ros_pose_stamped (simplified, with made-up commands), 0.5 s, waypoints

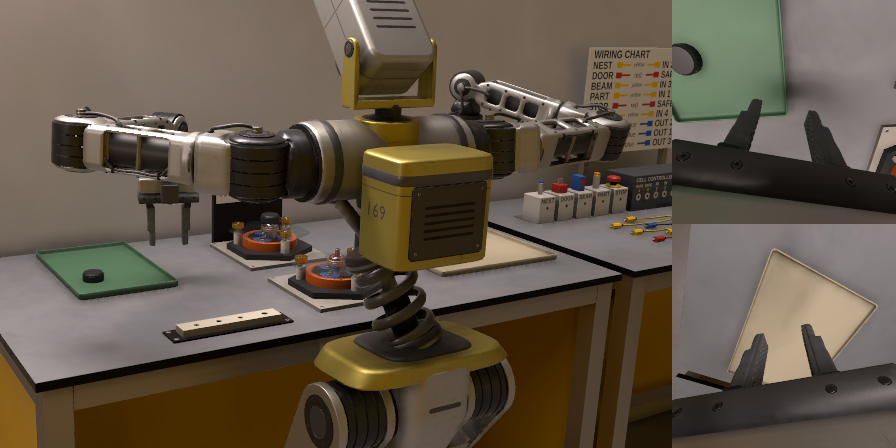R 318 -394 1022, 0 0 -100, 79 61 0, 40. L 472 187 937, -1 0 -100, -30 -96 0, 50. Base. Camera -1112 825 1409, 82 -52 -25, -53 -85 4
right_pose: {position: {x: 0.3185, y: -0.3939, z: 1.0217}, orientation: {x: 0.440, y: 0.898, z: -0.002, w: 0.000}}
right_gripper: {position: 0.0397}
left_pose: {position: {x: 0.4718, y: 0.1868, z: 0.9365}, orientation: {x: 0.989, y: -0.150, z: -0.002, w: 0.002}}
left_gripper: {position: 0.0500}
base: {forward: 0.0000, left: 0.0000, turn_left: 0.000}

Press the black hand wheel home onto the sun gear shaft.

right_pose: {position: {x: 0.3186, y: -0.3937, z: 1.0219}, orientation: {x: 0.440, y: 0.898, z: -0.002, w: 0.000}}
left_pose: {position: {x: 0.5264, y: 0.3090, z: 0.9009}, orientation: {x: 0.998, y: 0.067, z: -0.001, w: -0.002}}
